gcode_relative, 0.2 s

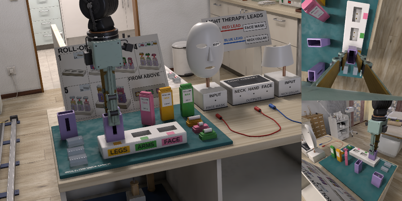R 625 -476 131, 0 0 -100, 0 -100 0, 35. Camera 445 -1718 609, 22 92 -33, 96 -27 -8

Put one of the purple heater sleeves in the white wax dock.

G91 G1 X-0.1 Y0.1 Z-5.6 A0.0 B0.0 C0.0 S25.3
